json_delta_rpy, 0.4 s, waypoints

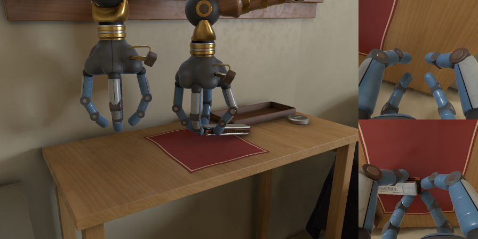R 443 273 803, 0 0 -100, 45 89 0, 40, tips 0 -40 178, 20 1 173, 0 20 174, -27 1 177. L 422 477 846, 0 0 -100, -100 3 0, 44, tips 0 32 179, 32 0 179, 0 -31 179, -32 0 179. Base. Camera -301 459 1059, 94 -16 -29, -17 -98 -1

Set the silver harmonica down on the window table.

{"right": {"position": {"x": 0.8, "y": 0.3, "z": -5.2}, "rotation": {"roll": -0.3, "pitch": 0.1, "yaw": 0.1}, "grip": 0.13, "thumb": {"thumb_x": -1.0, "thumb_y": 9.5, "thumb_z": -3.7}, "index": {"index_x": -1.8, "index_y": -0.5, "index_z": -0.5}, "middle": {"middle_x": -0.3, "middle_y": -0.6, "middle_z": -0.1}, "ring": {"ring_x": 7.2, "ring_y": -7.3, "ring_z": -3.1}}, "left": {"position": {"x": -0.5, "y": -0.2, "z": -0.5}, "grip": 0.23, "index": {"index_x": 0.3, "index_y": 0.0, "index_z": 0.8}, "middle": {"middle_x": 0.0, "middle_y": -0.3, "middle_z": 0.8}, "ring": {"ring_x": 0.4, "ring_y": 0.0, "ring_z": 0.3}}, "base": {"forward": 0.3, "left": 0.4, "turn_left": 0.0}}
